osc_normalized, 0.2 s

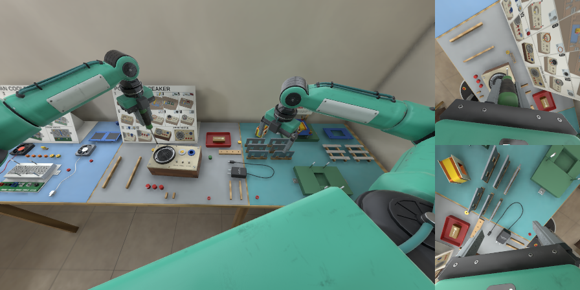R 425 -373 185, 0 0 -100, -94 -34 0, 110. L 666 85 234, 3 3 -100, 55 -83 -1, 29. Base. Head -20 49. Camera 129 -28 613, 62 -23 -75, -34 -94 0

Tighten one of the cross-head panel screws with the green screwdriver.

[0.000, 0.000, 0.000, 0.000, 0.000, 0.000, -1.00, -0.013, 0.007, -0.007, -0.001, -0.014, 0.685, 1.00, 0.000, 0.000, 0.000, 0.000, 0.000]
